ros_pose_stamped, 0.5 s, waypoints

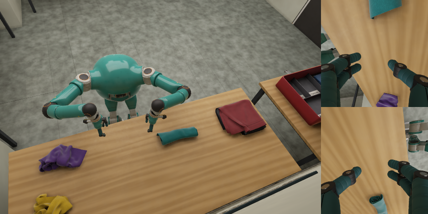R 494 -116 972, 2 17 -98, -99 13 0, 49, tips 0 -34 146, 12 33 147, -12 33 147. L 509 160 973, -3 -17 -98, 99 -13 0, 50, tips 0 34 146, 12 -33 146, -12 -33 147. Base. Camera 1111 16 2130, -53 18 -83, 20 98 8
right_pose: {position: {x: 0.4941, y: -0.1155, z: 0.9724}, orientation: {x: -0.658, y: 0.748, z: 0.058, w: 0.066}}
right_gripper: {position: 0.0494}
right_thumb: {thumb_x: 0.0000, thumb_y: -0.0337, thumb_z: 0.1457}
right_index: {index_x: 0.0115, index_y: 0.0330, index_z: 0.1469}
right_middle: {middle_x: -0.0115, middle_y: 0.0326, middle_z: 0.1468}
left_pose: {position: {x: 0.5094, y: 0.1600, z: 0.9727}, orientation: {x: 0.750, y: 0.655, z: -0.068, w: 0.057}}
left_gripper: {position: 0.0499}
left_thumb: {thumb_x: 0.0000, thumb_y: 0.0341, thumb_z: 0.1456}
left_index: {index_x: 0.0115, index_y: -0.0330, index_z: 0.1464}
left_middle: {middle_x: -0.0115, middle_y: -0.0329, middle_z: 0.1468}
base: {forward: 0.0000, left: 0.0000, turn_left: 0.000}

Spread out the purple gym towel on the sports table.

right_pose: {position: {x: 0.4941, y: -0.1156, z: 0.9722}, orientation: {x: -0.658, y: 0.748, z: 0.058, w: 0.066}}
right_gripper: {position: 0.0495}
right_thumb: {thumb_x: 0.0000, thumb_y: -0.0338, thumb_z: 0.1456}
right_index: {index_x: 0.0115, index_y: 0.0333, index_z: 0.1468}
right_middle: {middle_x: -0.0115, middle_y: 0.0327, middle_z: 0.1467}
left_pose: {position: {x: 0.5095, y: 0.1599, z: 0.9729}, orientation: {x: 0.750, y: 0.655, z: -0.068, w: 0.057}}
left_gripper: {position: 0.0498}
left_thumb: {thumb_x: 0.0000, thumb_y: 0.0341, thumb_z: 0.1454}
left_index: {index_x: 0.0115, index_y: -0.0331, index_z: 0.1463}
left_middle: {middle_x: -0.0115, middle_y: -0.0328, middle_z: 0.1467}
base: {forward: 0.0075, left: -0.0865, turn_left: -0.055}
